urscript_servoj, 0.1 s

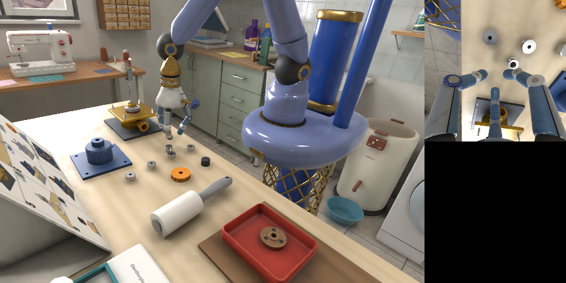R joints 15 23 -11 121 8 37 -15, 409 -163 45, 0 0 -100, 96 -29 0, 34, tips 0 -25 146, 22 12 146, -22 13 146. Torso joints 558. Base. Camera 801 448 410, -60 -64 -48, -75 65 6
servoj([0.2650, 0.4043, -0.1992, 2.1091, 0.1324, 0.6401, -0.2580])
rq_move(193)
set_thumb([0.000, -0.025, 0.146])
set_index([0.022, 0.012, 0.146])
set_middle([-0.022, 0.013, 0.146])
set_torso([0.558])
set_base([0.000, 0.000, 0.0000])

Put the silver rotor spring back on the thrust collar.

servoj([0.2017, 0.4179, -0.2324, 2.0884, 0.1565, 0.6516, -0.0845])
rq_move(192)
set_thumb([0.000, -0.026, 0.147])
set_index([0.023, 0.012, 0.147])
set_middle([-0.023, 0.013, 0.147])
set_base([0.000, 0.000, 0.0002])
